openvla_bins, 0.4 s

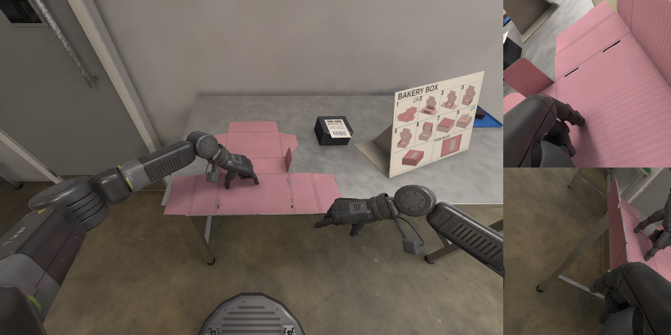R 246 185 603, -8 63 77, -98 -21 7, 65, tips 15 -7 124, 15 101 125, 6 44 74, -10 41 66, -22 39 60. L -33 59 714, 0 65 76, -98 14 -12, 62, tips 15 5 124, 15 -100 125, 6 -44 74, -10 -40 66, -22 -39 59. Base. Head 0 48. Camera 1397, 0 -65 -76

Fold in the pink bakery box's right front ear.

126 83 146 127 122 122 173 128 128 128 128 128 128 128 128 128 128 128 128 128 128 128 128 128 128 128 128 128 125 128 128 128 128 128 128 128 128 128 128 128 128 128 128 128 128 128 128 128 128
